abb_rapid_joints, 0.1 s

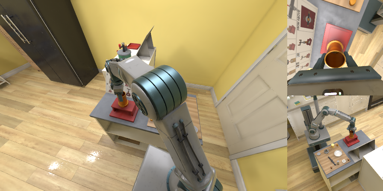R joints -71 31 -15 84 8 67 116, 335 488 984, 0 0 -100, -88 -48 0, 59. Torso joints 455. Camera -4 182 1465, 62 26 -74, 39 -92 0
MoveAbsJ [-70.9,30.9,-15.2,83.6,8.4,66.6,115.6], vmax, fine, tool0;
g_MoveTo 58.8;
Set_torso [455.1];

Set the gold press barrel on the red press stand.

MoveAbsJ [-70.9,31.0,-15.2,83.5,8.4,66.7,115.6], vmax, fine, tool0;
g_MoveTo 72.8;
